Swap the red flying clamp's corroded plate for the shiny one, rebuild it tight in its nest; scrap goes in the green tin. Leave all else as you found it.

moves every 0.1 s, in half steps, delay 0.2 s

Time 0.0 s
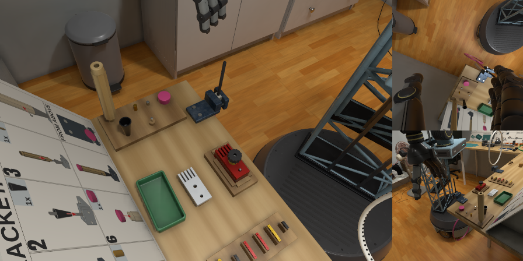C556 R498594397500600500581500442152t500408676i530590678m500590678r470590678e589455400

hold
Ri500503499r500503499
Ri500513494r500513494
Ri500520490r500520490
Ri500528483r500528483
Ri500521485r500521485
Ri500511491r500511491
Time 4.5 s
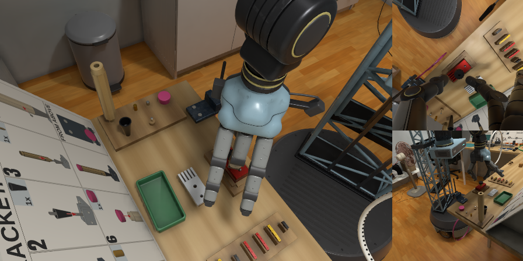C556 R529619323500600500474500403036t500468676i530624657m500528678r470624657e580451355

R508504502500530500500
R506502502500542500500
R502500500500558500500m500501500
R500500500500580500500
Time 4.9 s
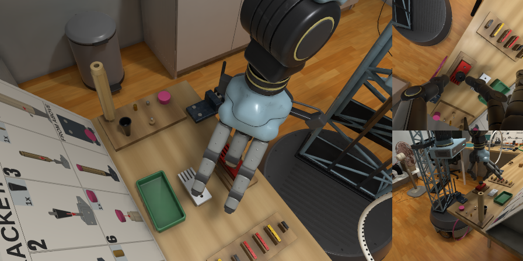C556 R531621323500600500446500416035t500469676i530625657m500528678r470625657e581451351

R498500500500598502500
R498500500502606502500
R500500500500606500500
R502500502500606500500
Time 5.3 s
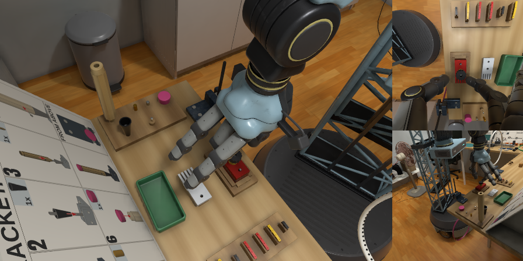C556 R530621323500600500404500471036t500469676i530625657m500528678r470625657e583450343

R502500502500606500500
R502500500500606500500
R500500502500606500500e511502464
R500500502502606500500
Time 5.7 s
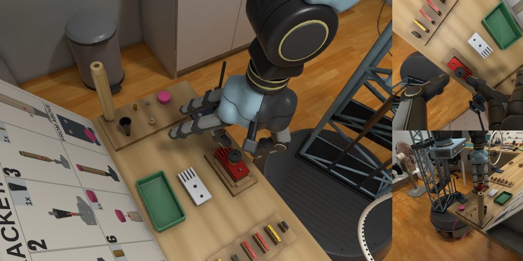C556 R531621323500600500413500550036t500469676i530625657m500528678r470625657e586450334

R500500500502606500500
R502500498500606502500
R502498500500606502500e515504463
R502498500500606500500
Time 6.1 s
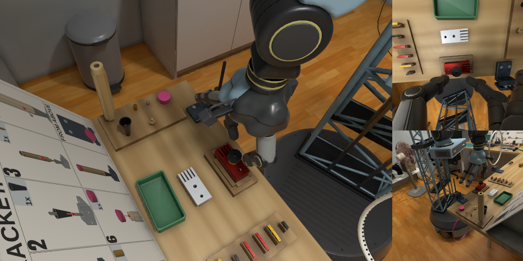C556 R531621324500600500477500597036t500469676i530625657m500528678r470625657e589451325

R500500500500606500500
R500502500502604500500
R500500498502602500500
R500500498500600500500
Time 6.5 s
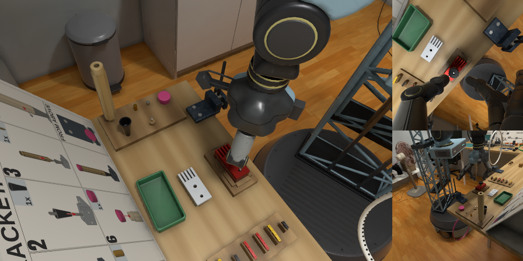C556 R531621324500600500555500583036t500469676i530625657m500528678r470625657e591453316

R502500500500598500500
R502500500500582500500
R500502498502558500500e509510474
R500500500502536500500
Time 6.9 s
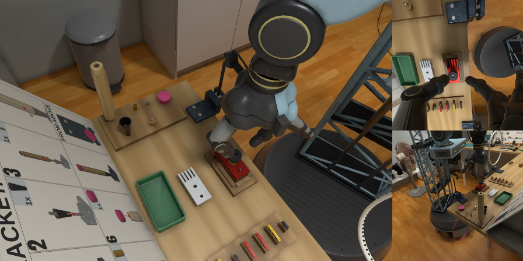C556 R531621324500600500595500532036t500469676i530625657m500528678r470625657e594455308

R498500500500520500500
R500500498500508500500
hold
hold
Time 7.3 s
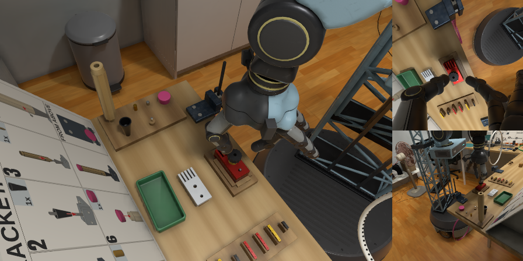C556 R531621323500600500600500507036t500469676i530625657m500528678r470625657e595457303

hold
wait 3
R496506498t500501500m500499500
R492514494t500504499i500497502m500494498r500497502
R490522492t500501500i500501500m500499500r500501500
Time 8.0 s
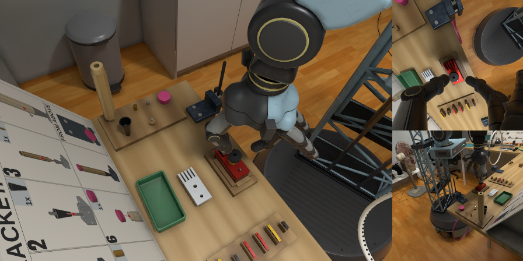C556 R531621323500600500600500508036t500469676i530625657m500528678r470625657e595457303

R492524494i500501499r500501499
R496520498
R498514500
R500508500
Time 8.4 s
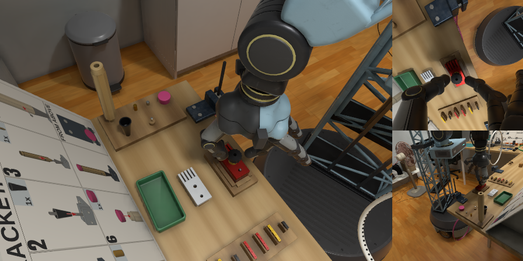C556 R529626322500600501600500507033t500471676i530624657m500527678r470624657e590461301

hold
hold
hold
Rt500503500m500497500
Rt500506500m500495500
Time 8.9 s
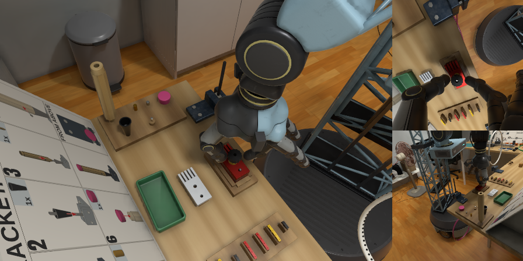C556 R529627322500600500600500508033t500471676i530624657m500527678r470624657e589461301

Rt500504500
Rt500504500m500495500
Rt500499500m500495500
Rt500501500m500498500
Rt500506498i500497503m500491496r500497503
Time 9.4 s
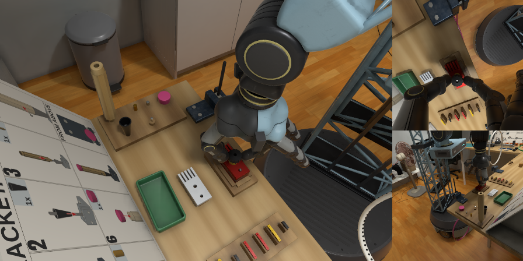C556 R529627322500600500600500508023t500475676i530624657m500521678r470624657e589461301

Rt500513496i500493506m500483493r500493506
Rt500516495i500493506m500479491r500493506
Ri500492506r500492506
Ri500492506m500479491r500492506
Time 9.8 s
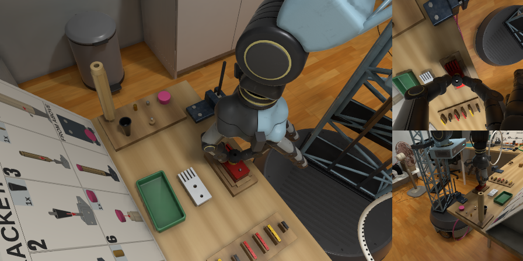C556 R529627322500600500600500508019t500476675i530619662m500519677r470619662e589461301

R500498500500494500500i500492506r500492506
R500498500500486500500i500492505r500492505
R500500500500480500500i500492505r500492505
R500500500500466500500i500492505r500492505
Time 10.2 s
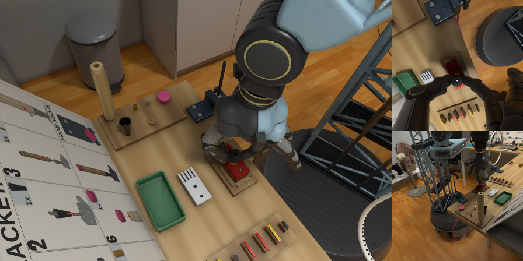C556 R529627322500600500599500512019t500477675i530610668m500519677r470610668e589461302

R500498500500448500500i500492505r500492505
R500498500500430500500i500493504r500492504
R500500500500410500500
R500498502500398500500
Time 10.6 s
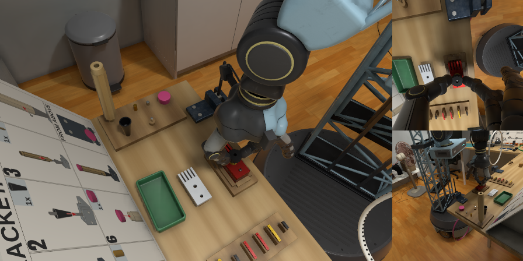C556 R529627322500600501588500548019t500477675i530600674m500519677r470600674e588459307

R500498502500396498500i500498501r500497501
R500500500500396498500
R500500500498396500500
R500498500498394500500
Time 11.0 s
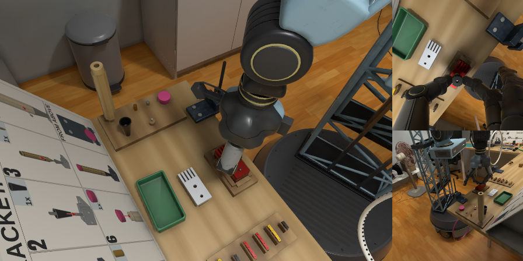C556 R529627322500600501537499593019t500477675i530598675m500519677r470596676e585457314

R500498502500394498500
R498500500500396498500
R498500500500396500500e484494551
R500498500500396500500
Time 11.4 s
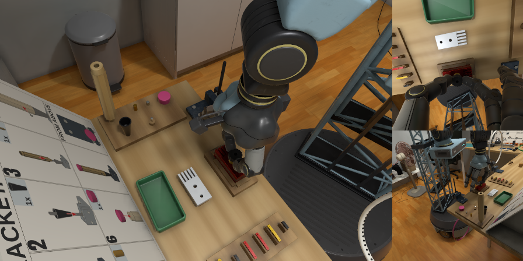C556 R528627322500600501450500586019t500477675i530597676m500519677r470595676e581455327

R500498500500396500500
R500500500500396498500
R500500500500396498500
R500500500498394498500
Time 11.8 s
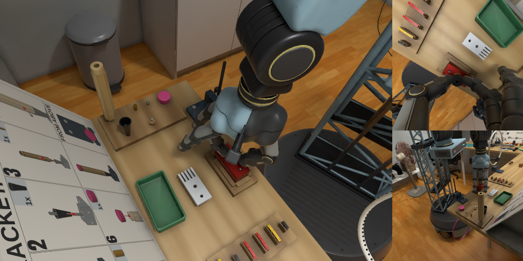C556 R528627322500600501403500524019t500477675i530597676m500519677r470595676e579454336

R500500500498394498500
R500500500500396500500
R500500500500396500500
R500500500500396500500
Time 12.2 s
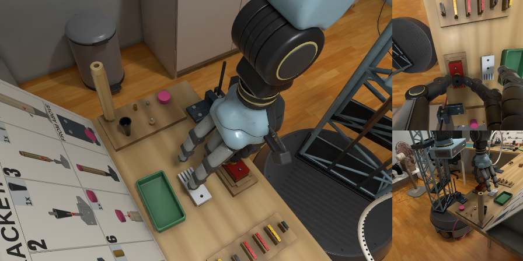C556 R528627321500600501416500446019t500477675i530597676m500519677r470595676e576455345

R500498502500396500500
R500498500500396498500e482508553
R500500500500396498500t500515495i500499500m500479492
R500500502500396500500
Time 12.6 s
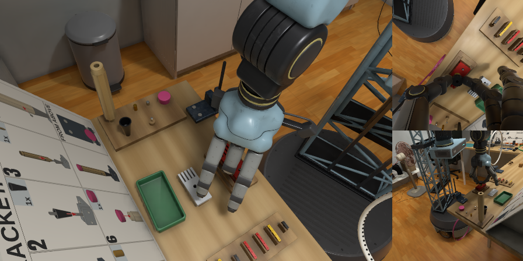C556 R529627321500600501480501402019t500477675i530597676m500519677r470595676e573456355

R502500500500394500500
R502500500500396500500i500498500m500478491
R502500502500400500500e482518557
R502500502500400500500
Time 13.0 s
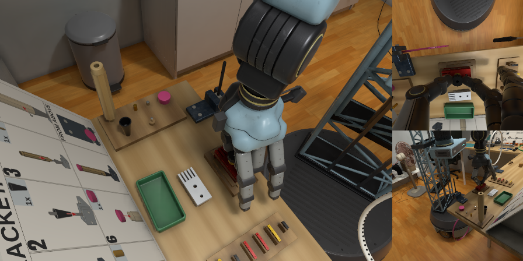C556 R529627322500600501549501413019t500477676i530596676m500520678r470595676e570458363

R500500500500400498500
R500500500500402498500
R500500500500404500500
R502500500500404500500
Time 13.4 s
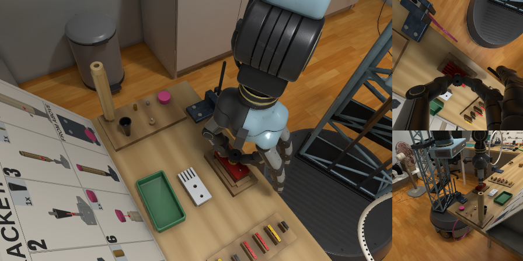C556 R529627322500600500598500480019t500478676i530594676m500520678r470595676e565463378

R500500500500406500500
R500500500498410500500
R500500500500424500500e488526545
R500500502500444500500
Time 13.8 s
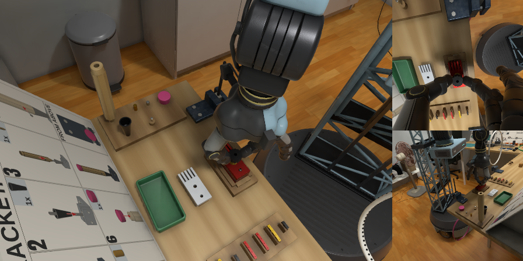C556 R529627322500600501591500542019t500478676i530594676m500520678r470595676e563467385

R500500500500464500500
R502500500500480500500
R502500500500490500500
hold
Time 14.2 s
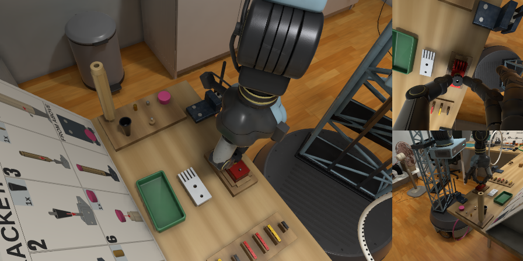C556 R529627322500600500568500574019t500478676i530594676m500520678r470595676e561472393

hold
R500500500500504500500t500512495m500481493
R500500500500506500500t500505498m500492497
R500500500500510500500t500499500m500500501
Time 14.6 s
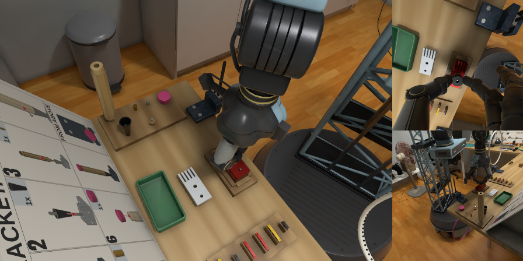C556 R529627322500600500567500574019t500478676i530594676m500520678r470595676e561472393

R500500498500518500500m500501500
R502500498500534500500
R502500500500550500500t500499500m500501499
R500500500500570500500t500498500i500502499m500502500r500502499
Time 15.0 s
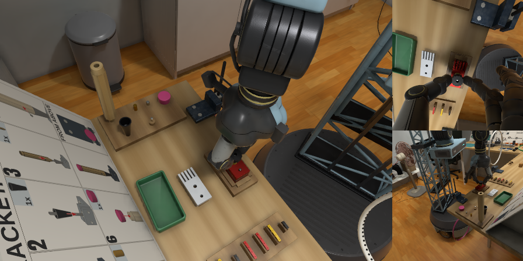C556 R529627322500600500578500563023t500476676i530594676m500522678r470595676e561470390

R500500500500586500500t500495500i500509496m500506500r500508496e512476461
R500498500500592500500t500494500i500519490m500505500r500516491
R500498500500596500500t500496500i500517490r500517490
R500500498500596500500t500499500i500516489r500516490
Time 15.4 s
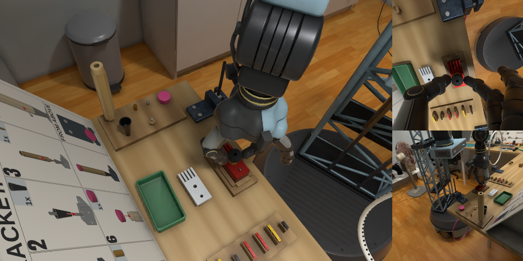C556 R529627322500600500599500516029t500473676i530600674m500525678r470599674e563467384

R500500498500596500500i500512491r500512491
R500498500500598500500r500510492
R500498500502600500500i500506495r500507494
R498500500502600500500i500504497e514484453
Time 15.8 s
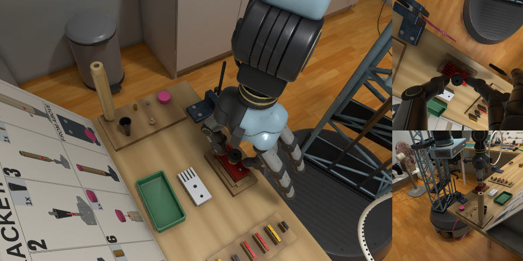C556 R529627322500600500578500437034t500470676i530621660m500527678r470620661e568460371

R498500498500602500500
R500500500500604500500r500501499
R500500500500606502500
R500500500500606502500
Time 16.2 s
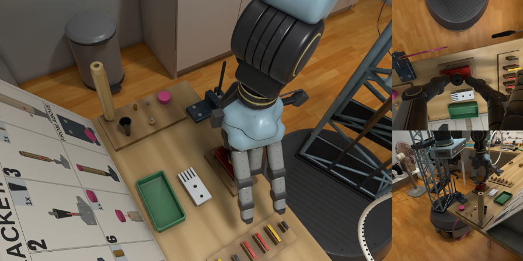C556 R529627321500600500510500401034t500470676i530625657m500527678r470624657e571457360

R500498500500606500500
R500500500500606500500
R498500500500606500500
R500500500500604500500e510496462
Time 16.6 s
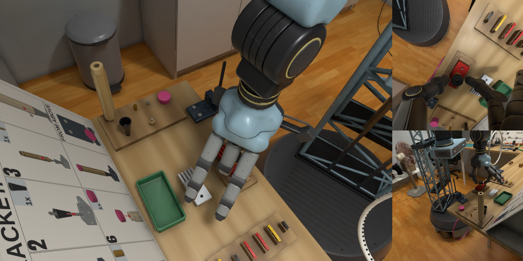C556 R529627321500600500442500418034t500470676i530625657m500527678r470624657e574455352

R500498502500604500500
R500500502500606500500
R502500500502606500500
R500500500502606500500
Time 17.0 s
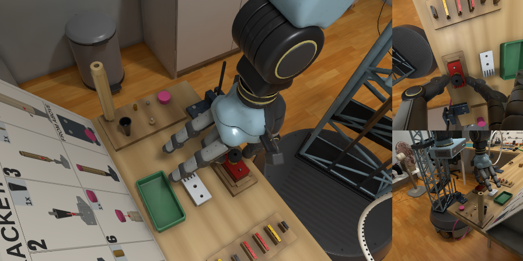C556 R528627322500600500400500496034t500470676i530625657m500527678r470624657e577454341

R500500500500606500500
R502500502500604500500
R502500502500604500500e514502461
R500500500502606502500
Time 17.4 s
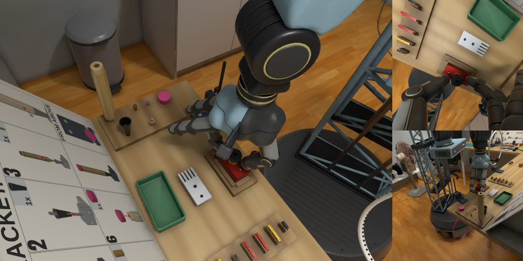C556 R528627322501600500429500570034t500470676i530625657m500527678r470624657e580454331

R500500500502606502500
R502500498500606500500e514506457
R502500500500606500500
R500500500500604500500
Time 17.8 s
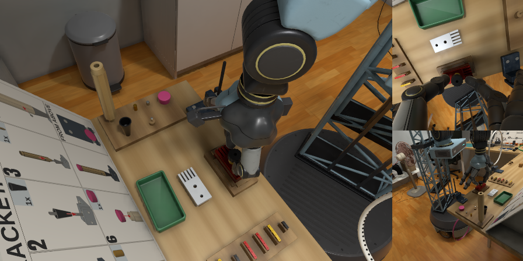C556 R529627322500600500503500600034t500470676i530625657m500527678r470624657e583456321

R502500498502604500500
R502500500502604500500e516512451
R500500498500604502500
R500500500500596502500
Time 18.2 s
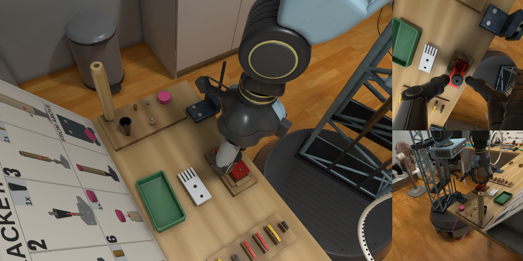C556 R529627322500600500574500567034t500470676i530625657m500527678r470624657e587458311

R502500500500574500500
R500500500500550500500
R500500500502530500500
R500500500502516500500
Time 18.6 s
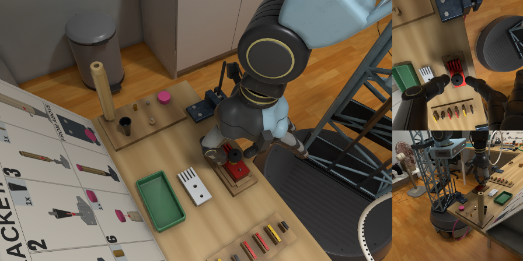C556 R529627322499600500599501515034t500470676i530625657m500527678r470624657e589460303

R500500500500508500500
hold
hold
R500500498500498500500
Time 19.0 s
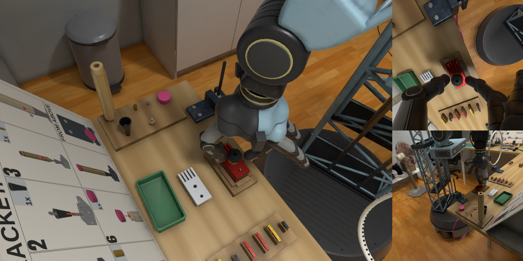C556 R529627322500600500600500507034t500470676i530625657m500527678r470624657e590461301

R500500500500496500500t500504500m500497500
R500500500500494500500t500505500m500493500
R500500500500490500500t500505500m500494500
R500498502500482500500t500505500m500495500
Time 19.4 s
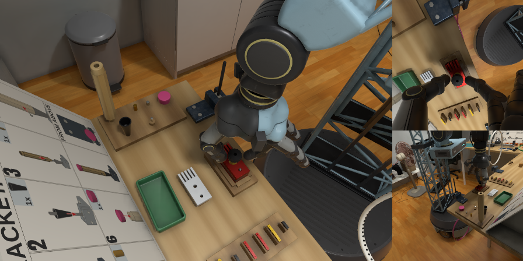C556 R529627322500600500600500509029t500473676i530625657m500525678r470624657e590461301

R500500502500466500500t500505500m500495500
R500500500500450500500t500501500m500499500
R500500500500428500500t500504499i500498502m500494498r500498502
R500500502500408500500t500507497i500494505m500488495r500495504
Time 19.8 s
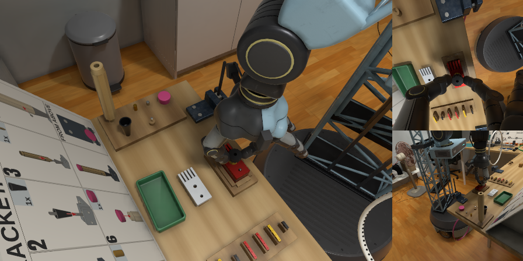C556 R529627322500600500596500528022t500476676i530625657m500521678r470624657e589460304

R500500502500398498500t500509496i500493506m500485494r500493506
R500500500500394498500i500492506m500486495r500492506
R498498500500394500500t500510497i500492506m500486495r500492506e482486555
R500498500500394500500i500492506r500492506
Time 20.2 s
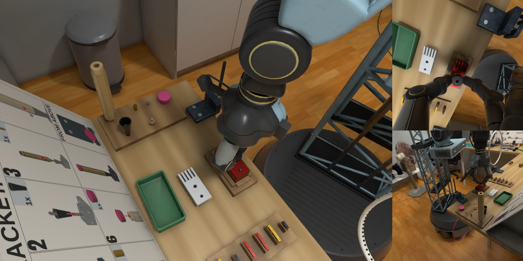C556 R529627322500600500555500584020t500477676i530619662m500520677r470619661e586457312

R500500500500394500500i500492505r500492505
R500500500500394500500i500492505r500492505
R498498500498394498500i500492505r500492505
R498498500500394498500i500492505r500492505
